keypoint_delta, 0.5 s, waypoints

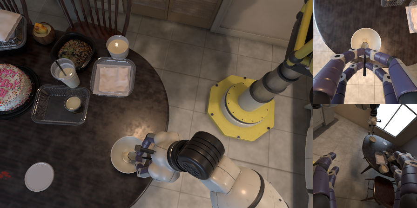R 276 580 746, -30 50 -81, -90 -43 7, 202, tips 29 -117 235, 29 116 235, -29 116 235, -29 -116 235. L 2 811 66, -38 92 6, 20 2 98, 0, tips 29 10 233, 29 -9 233, -29 -14 234, -29 14 234. Camera 946, 4 94 33, 100 -5 0

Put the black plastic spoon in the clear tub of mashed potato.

R500500500500500500500500499t500500500i500500500m500500500r500500500 L535499521438459519437460519t500475486i500537478m500542477r500459477
